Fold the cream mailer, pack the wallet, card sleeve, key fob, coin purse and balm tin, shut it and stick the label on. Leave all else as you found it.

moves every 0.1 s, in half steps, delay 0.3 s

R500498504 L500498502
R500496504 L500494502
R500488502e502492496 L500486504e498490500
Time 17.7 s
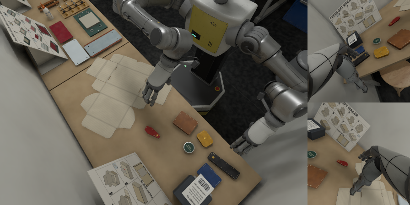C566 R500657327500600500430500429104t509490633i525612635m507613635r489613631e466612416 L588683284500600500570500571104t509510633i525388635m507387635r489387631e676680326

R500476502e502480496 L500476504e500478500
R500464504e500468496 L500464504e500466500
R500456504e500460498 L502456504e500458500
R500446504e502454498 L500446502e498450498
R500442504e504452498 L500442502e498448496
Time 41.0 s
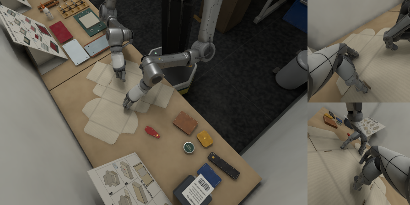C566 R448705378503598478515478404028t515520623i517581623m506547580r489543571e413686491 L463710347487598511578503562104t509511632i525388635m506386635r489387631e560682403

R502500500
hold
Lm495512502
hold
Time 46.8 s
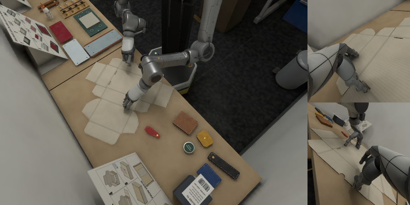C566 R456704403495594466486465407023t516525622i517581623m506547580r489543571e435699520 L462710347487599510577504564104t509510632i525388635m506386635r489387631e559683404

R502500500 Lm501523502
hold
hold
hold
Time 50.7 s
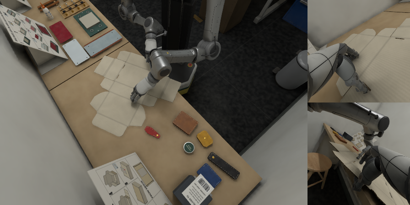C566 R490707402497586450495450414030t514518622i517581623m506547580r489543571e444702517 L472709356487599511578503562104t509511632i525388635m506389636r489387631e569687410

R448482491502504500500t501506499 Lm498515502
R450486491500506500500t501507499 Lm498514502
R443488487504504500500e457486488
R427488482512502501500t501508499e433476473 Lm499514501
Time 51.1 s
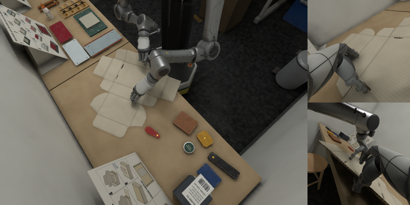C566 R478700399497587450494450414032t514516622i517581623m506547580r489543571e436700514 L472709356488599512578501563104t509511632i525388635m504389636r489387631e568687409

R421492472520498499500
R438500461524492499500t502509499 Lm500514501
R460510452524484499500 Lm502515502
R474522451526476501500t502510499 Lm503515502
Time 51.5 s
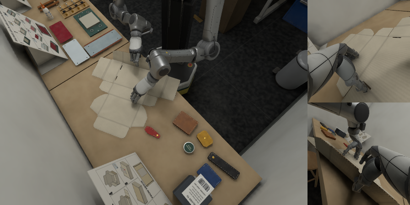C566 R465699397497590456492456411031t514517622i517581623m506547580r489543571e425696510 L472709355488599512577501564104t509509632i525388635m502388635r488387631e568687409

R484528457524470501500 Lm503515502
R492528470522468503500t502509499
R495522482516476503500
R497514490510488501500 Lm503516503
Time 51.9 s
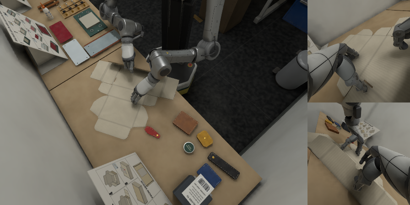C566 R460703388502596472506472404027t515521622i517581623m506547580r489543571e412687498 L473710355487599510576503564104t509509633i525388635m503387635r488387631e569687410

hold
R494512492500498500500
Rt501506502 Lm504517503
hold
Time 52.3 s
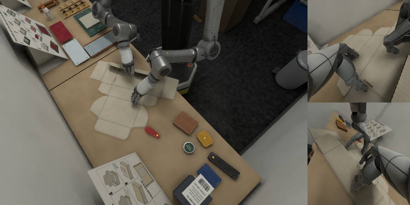C566 R460704387504598480516480403027t515521620i517581623m506547580r489543571e406682492 L473710355487599510576503564104t509508633i525388635m503386635r488387631e569687410

Lm504518503
Rt501506503 Lm505518503
hold
Lm505518502
Rt501506503 Lm506519502
hold
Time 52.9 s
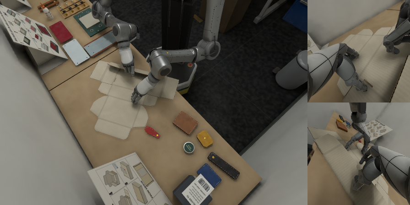C566 R460704387503598480516480403027t515521621i517581623m506547580r489543571e406682492 L473710355487599510576503565104t509507633i525388635m504386635r489387631e569687410

hold
Rt501505502
Lm505520502
hold
Lm505520502
hold
Lm505521502
hold
Rt501504502
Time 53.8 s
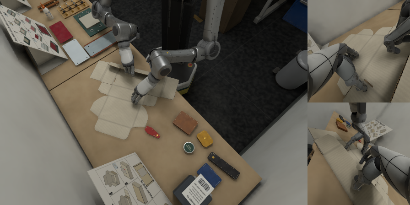C566 R460703387503598480516480403027t515521622i517581623m506547580r489543571e406682492 L473710355487599510575503566104t509508633i525388635m506386635r489387631e569688410

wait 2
Lm505521501
Lm505522501
hold
Lm500515502
Lm500513502
Lm499511503
Lm499510503
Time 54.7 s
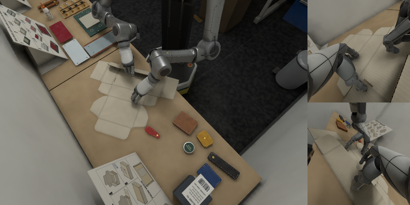C566 R460703387503598480516480403028t515521622i517581623m506547580r489543571e406682492 L473710355487599511577503564101t509508633i525388635m511394635r489387631e569687410

Lm499509503
Rt501503501 Lm498507502
Lm499506502
Lm499505502
Lm499504502
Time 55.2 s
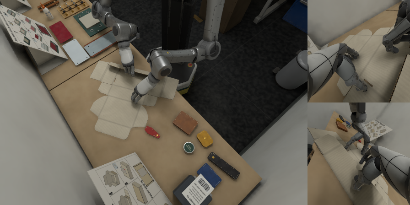C566 R460704387503598480516480403028t515520622i517581623m506547580r489543571e406682492 L473709355487599510577504564101t509507633i525388635m510393636r489387631e569687410

Lm498503502
Rt500503502 Lm498502502
Lm497501502
Lm497499502
Lm496498502
Lt500499500
Lm495497501
Lm495496501
Lm495495501
Rt500503503 Lm495494501
hold
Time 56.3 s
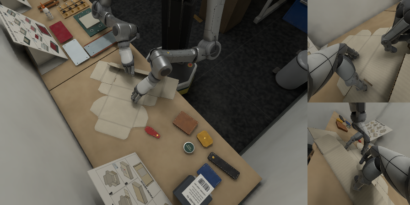C566 R460704387503598480517480404028t515520622i517581623m506547580r489543571e406682492 L473709356487599510578504562100t509506633i525388635m507392636r489387631e570687410

Lm495493501
Lm495492501
Rt500502502 Lm495491501
Lm495491500
Lm495490500
Lm495490500
Lm495489500
Rt500501501 Lm495489499
Lm495489499
Lm495490499
hold
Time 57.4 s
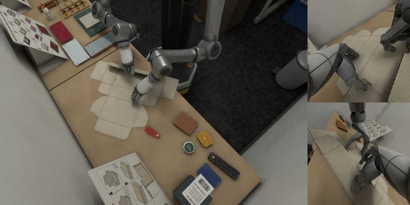C566 R460703387503598480517480404027t515521623i517581623m506547580r489543571e406682492 L473709356487599511578504562101t509506633i525388635m506389636r489387631e570687410

Lm497493500
Lm497494500
Lm498495501
Rt500501502
Lm498496501
hold
Lm499497501
hold
Lm499498501
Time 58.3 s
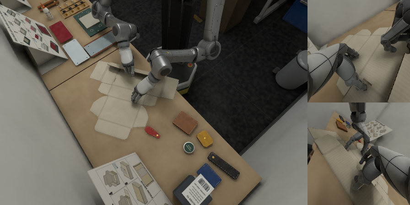C566 R460703387503598480517480404028t515520622i517581623m506547580r489543571e406682492 L473709356487599511578503563104t509506633i525388635m505385635r489387631e570687410

hold
Lm499499501
hold
Lm499500501
hold
hold
Lm500501501
hold
Lm500502501
hold
hold
Lm499503502
hold
Lm500504502
hold
hold
Lm500505503
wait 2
Rt500501502 Lm499506502
hold
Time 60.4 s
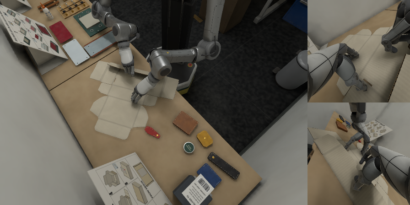C566 R460703387503598480517480404028t515520622i517581623m506547580r489543571e406682492 L473710356487599511577503564104t509507633i525388635m507385635r489387631e569687410

hold
Lm499507502
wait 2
Lm500507503
hold
Lm500508503
hold
Lm500508502
hold
Lm500509502
hold
R486508493496498500500
R471496489494492498500t500501501
R463496482494488498500t500501501 Lm500510502
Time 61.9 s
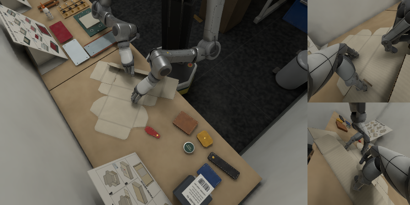C566 R460703387503598480517480404028t515520622i517581623m506547580r489543571e406682492 L473710356487599511577503564104t509507633i525388635m507386635r489387631e569687410

R471510479500486500500
R485524477506486502500
R493530478506488502500t501503501
R495532482504490500500 Lm502511502
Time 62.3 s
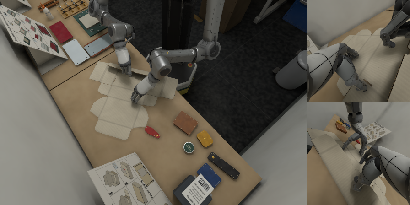C566 R455702385505597478523478405030t514518622i517581623m506547580r489543571e401678492 L473710355487599511576503564104t509507633i525388635m505386635r489387631e569687410

Rt501507502 Lm503512502
Rt501508503
Rt501509503 Lm503513503
Rt501510503 Lm503513503
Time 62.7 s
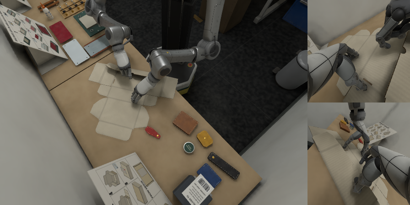C566 R455703383505598483528482406033t514515620i517581623m506547580r489543571e399674488 L473710356487599511577503564103t509506633i525388635m505385635r489387631e569687410

Rt502511503 Lm503513503
Rt502512503 Lm503514502
Rt502512503
Rt502513502
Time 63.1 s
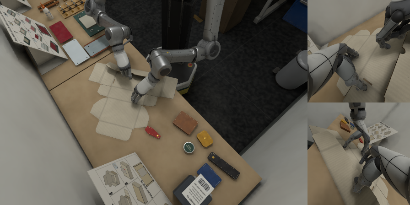C566 R455704383505598483528482406032t514516620i517581623m506547580r489543571e399674488 L473709355487599510576503564103t509506633i525388635m506386635r489387631e569687410

Rt502513502
Rt502514502 Lm501513503
Rt502514502
Rt502515502
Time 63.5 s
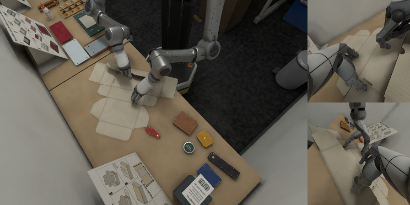C566 R455704383505598483528482406031t514517621i517581623m506547580r489543571e399674488 L473710355487599511577503564103t509506633i525388635m507387635r489387631e569687410

hold
Rt502515501
hold
hold
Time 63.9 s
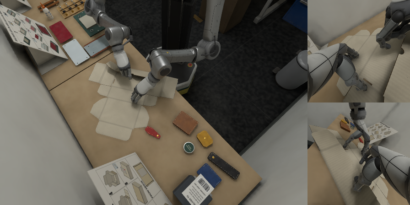C566 R455704383505598483528482406029t514519622i517581623m506547580r489543571e399674488 L473709355487599510577503564103t509506633i525388635m507387635r489387631e569687410

hold
hold
Rt502515501 Lm500512502
hold
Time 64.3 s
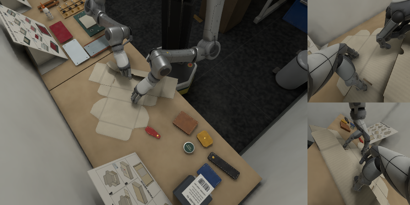C566 R455704383505598483528482406029t515519622i517581623m506547580r489543571e399674488 L473709355487599510577503564103t509506633i525388635m507387635r489387631e569687410

hold
hold
hold
hold
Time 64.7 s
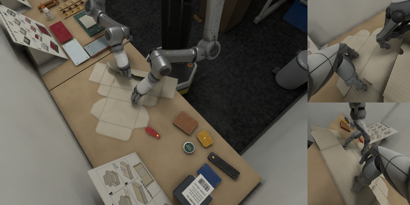C566 R454704383505598483528482406028t515520622i517581623m506547580r489543571e399675488 L473709355487599510577503564103t509506633i525388635m507388635r489387631e569687410

hold
Rt502514500
hold
Rt502513500
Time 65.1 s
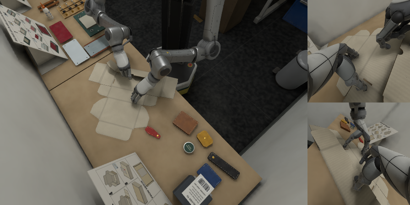C566 R454704383505598483528482406028t515520622i517581623m506547580r489543571e399675488 L473709355487599510577503564103t509506633i525388635m507388635r489387631e569687410

hold
hold
hold
Lm500511502
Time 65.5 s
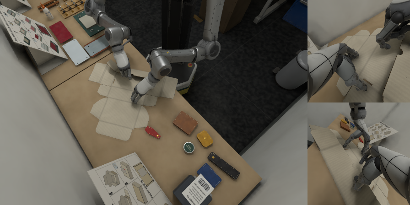C566 R454705383505598483528482406028t515520622i517581623m506547580r489543571e399675488 L473709355487599510577503564103t509506633i525388635m507388635r489387631e569687410

Rt502512500
hold
hold
hold
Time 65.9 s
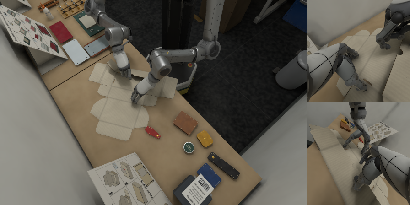C566 R454705383505598483529482406028t515520622i517581623m506547580r489543571e399675488 L473709355487599510577503564103t509507633i525388635m507388635r489387631e569687410

hold
hold
hold
Rt502511500
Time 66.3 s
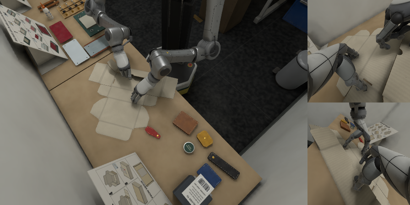C566 R454705383505598483529482406028t515520622i517581623m506547580r489543571e399675489 L473709355487599510577503564103t509507633i525388635m506388635r489387631e569687410

Lm500510502
hold
Rt502511501
Rt502510501
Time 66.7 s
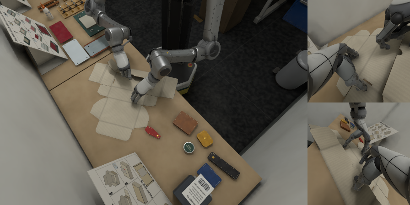C566 R454705383505598482529482406028t515520622i517581623m506547580r489543571e399675489 L473709355487599510577503564103t509507633i525388635m506388635r489387631e569687410

hold
Lm501510503
hold
hold
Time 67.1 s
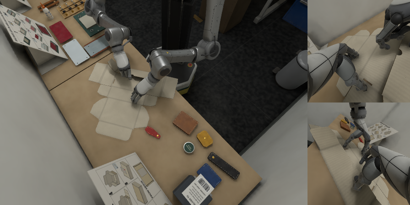C566 R454705383505598482529482406028t515520623i517581623m506547580r489543571e399675489 L473709355487599510577503564103t509507633i525388635m506388635r489387631e569687410

R500518492 Lm500509502
R500524492t502509500
R500528494
R500532494
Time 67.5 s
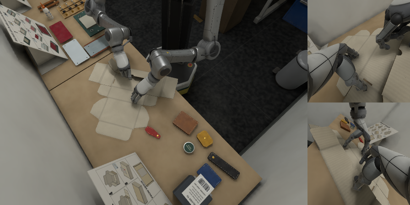C566 R454705383505598482529482406028t515520623i517581623m506547580r489543571e399675489 L473709355487599510577503564103t509507633i525388635m507388635r489387631e569687410

hold
R502526494
hold
hold
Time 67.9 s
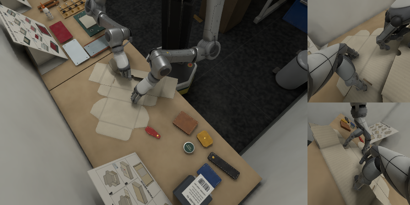C566 R454706383505598482529482406027t515521621i517581623m506547580r489543571e399675489 L473709356487599510577503564103t509506633i525388635m506387635r489387631e569687410

Rt501506502
hold
hold
Lm501508503
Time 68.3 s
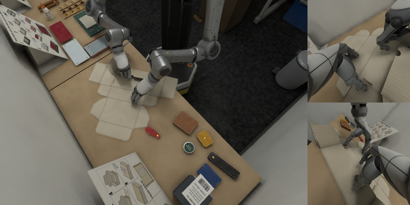C566 R454707383505598482529482406026t515522621i517581623m506547580r489543571e399675489 L473709355487599510577503564103t509507633i525388635m506388635r489387631e569687410

hold
hold
Rt501505502 Lm500508502
hold
